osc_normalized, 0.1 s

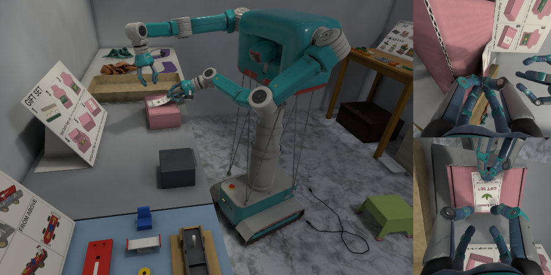R 587 -199 932, -13 14 -98, 84 55 -3, 43, tips 0 -28 123, 28 0 123, 0 29 123, -28 0 123. L 507 -162 861, 78 -44 -44, 62 56 54, 1, tips 0 7 123, 7 0 122, 0 -8 123, -6 0 123. Base. Camera 928 914 1365, -43 -73 -54, -87 49 3

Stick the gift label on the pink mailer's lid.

[0.000, 0.000, 0.000, 0.000, 0.000, 0.000, 0.32, 0.000, 0.000, 0.000, 0.000, 0.000, 0.000, 0.000, 0.000, 0.000, 0.000, 0.000, 0.000, -0.004, -0.003, 0.001, -0.005, 0.005, -0.014, 1.00, 0.000, 0.000, 0.000, 0.000, 0.000, 0.000, 0.000, 0.000, 0.000, 0.000, 0.000, 0.000, 0.000, 0.000, 0.000]
